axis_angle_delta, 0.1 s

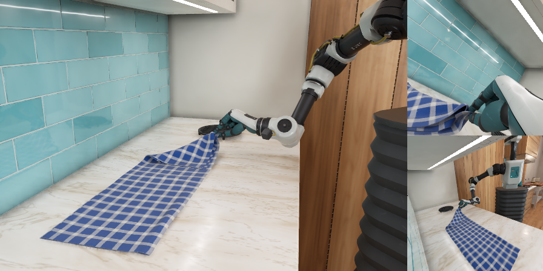R 248 -600 77, 50 -64 -59, 28 -52 80, 0, tips 10 40 125, 17 53 126, 6 45 63, -10 43 56, -22 42 51. Camera 825 321 376, -47 -84 -27, -87 49 0

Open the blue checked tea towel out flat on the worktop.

position: -1.2 -1.3 -2.7; rotation: 0.78 -0.08 0.62 5.6; thumb: 0.7 2.3 -0.9; index: 0.4 -2.4 -1.1; middle: 0.0 0.0 0.1; ring: 0.0 0.0 0.0; little: 0.1 -0.1 0.0
